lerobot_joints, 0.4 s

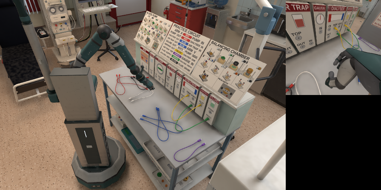R joints 86 34 119 -5 50, 129 -524 1008, 47 -6 -88, -56 -79 -25, 15, tips 17 26 106, 17 68 108, 6 43 74. Torso joints 772. Base. Camera -1135 -427 1978, 77 -3 -64, -4 -100 0
{"j1.pos": 86.3, "j2.pos": 34.3, "j3.pos": 119.2, "j4.pos": -4.8, "j5.pos": 50.0, "grip.pos": 15, "thumb_x.pos": 17.0, "thumb_y.pos": 26.1, "thumb_z.pos": 106.2, "index_x.pos": 17.1, "index_y.pos": 67.7, "index_z.pos": 107.9, "middle_x.pos": 6.3, "middle_y.pos": 43.4, "middle_z.pos": 74.3, "t1.pos": 771.5, "forward.pos": 0.0, "left.pos": 0.0, "turn_left.pos": 0.0}

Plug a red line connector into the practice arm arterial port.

{"j1.pos": 81.4, "j2.pos": 34.9, "j3.pos": 119.6, "j4.pos": -8.5, "j5.pos": 37.5, "grip.pos": 15, "thumb_x.pos": 16.7, "thumb_y.pos": 26.0, "thumb_z.pos": 106.8, "index_x.pos": 16.6, "index_y.pos": 68.2, "index_z.pos": 107.8, "middle_x.pos": 6.3, "middle_y.pos": 43.6, "middle_z.pos": 73.9, "t1.pos": 771.5, "forward.pos": 0.1, "left.pos": 0.0, "turn_left.pos": 0.0}
